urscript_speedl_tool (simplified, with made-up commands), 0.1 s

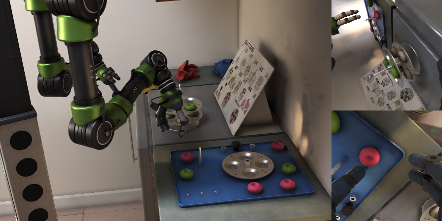R -24 728 1397, -1 100 1, -74 -1 68, 54, tips 0 -36 146, 12 35 146, -12 35 147. L -240 718 1756, 57 35 -74, 9 87 48, 126, tips 0 75 145, 12 -74 147, -12 -74 147. Base. Camera 1704, -3 42 91, 100 7 0

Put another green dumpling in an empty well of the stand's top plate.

right: speedl(in_tool([0.071, -0.186, 0.043, 0.01, 0.00, 0.66]), a=5)
right: rq_move(145)
right: set_thumb([0.000, -0.011, 0.000])
right: set_index([0.000, 0.000, 0.000])
right: set_middle([0.000, 0.000, 0.000])
left: speedl(in_tool([0.000, 0.000, 0.000, 0.00, 0.00, 0.00]), a=5)
left: rq_move(0)
left: set_thumb([0.000, 0.000, 0.000])
left: set_index([0.000, 0.000, 0.000])
left: set_middle([0.000, 0.000, 0.000])
set_base([0.000, 0.000, 0.00])
